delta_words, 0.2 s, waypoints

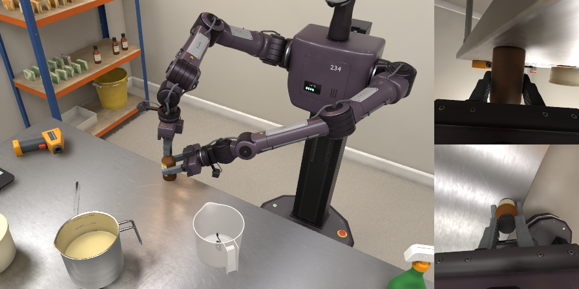R -150 779 1015, -9 100 1, 10 0 100, 26. L -156 855 1016, -92 38 6, -7 1 -100, 46. Camera 1804, 1 60 80, 100 -1 0

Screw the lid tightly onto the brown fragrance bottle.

R right 1 near 1 cw 21 close 26 L left 1 tipaway 0 close 10
